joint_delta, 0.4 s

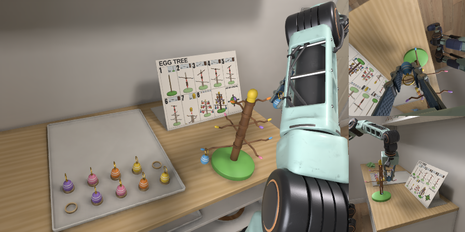R joints 38 58 -37 52 43 98 31, 434 -421 996, 5 38 -92, -99 15 0, 27. Torso joints 357. Base. Camera -60 279 1424, 72 -41 -57, -45 -89 7

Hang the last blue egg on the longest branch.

R521541492573514422419490 T499 B500500500
